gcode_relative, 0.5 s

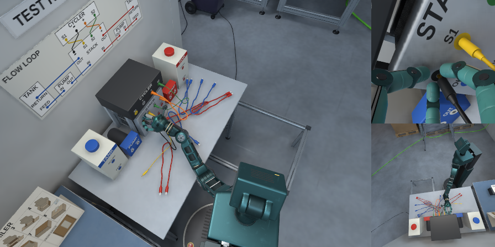R 450 555 988, 23 91 -35, -11 -34 -94, 18, tips 0 -14 149, 17 10 152, -16 9 152. Base. Camera -106 102 2055, 47 18 -86, 25 -96 -6

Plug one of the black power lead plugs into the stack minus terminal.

G91 G1 X-3.6 Y-6.4 Z-7.6 A-0.8 B0.0 C-0.1 S33.4
M100 (thumb) 0.0 -8.1 2.8
